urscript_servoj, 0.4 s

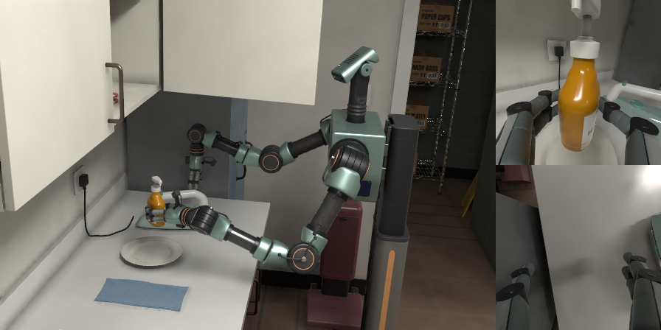R joints 54 0 57 0 -111 -90, 657 -237 70, 0 0 -100, 0 100 0, 126, tips 0 -75 146, 12 74 147, -12 74 147. L joints 20 24 93 -106 45 -135, 692 241 178, 81 -56 -16, -57 -82 0, 44, tips 0 34 145, 12 -26 146, -12 -27 146. Torso joints 718. Camera 198 1967 982, 11 -94 -34, -99 -13 4
servoj([0.9436, -0.0006, 0.9890, -0.0016, -1.9312, -1.5706]) # right
rq_move(0) # right
set_thumb([0.000, -0.075, 0.146]) # right
set_index([0.012, 0.074, 0.147]) # right
set_middle([-0.012, 0.074, 0.147]) # right
servoj([0.3418, 0.4166, 1.6301, -1.8513, 0.7928, -2.3618]) # left
rq_move(166) # left
set_thumb([0.000, 0.034, 0.145]) # left
set_index([0.012, -0.026, 0.146]) # left
set_middle([-0.012, -0.027, 0.146]) # left
set_torso([0.718])

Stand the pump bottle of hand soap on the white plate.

servoj([0.9428, -0.0004, 0.9903, -0.0012, -1.9317, -1.5707]) # right
servoj([0.3071, 0.3444, 1.5180, -1.7975, 0.7288, -2.5434]) # left
rq_move(196) # left
set_thumb([0.000, 0.002, 0.133]) # left
set_index([0.012, -0.001, 0.137]) # left
set_middle([-0.012, -0.001, 0.137]) # left
